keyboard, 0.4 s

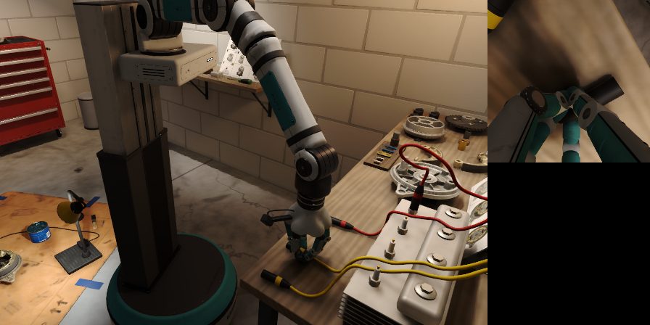R 153 567 590, 0 100 0, 64 0 76, 23, tips 0 -7 145, 7 -3 151, 12 24 144, -12 22 146, -8 -2 148. Base. Camera 586, 1 48 88, 100 -2 0

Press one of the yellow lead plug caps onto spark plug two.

> d6 r58 k5 e1 l4 x15
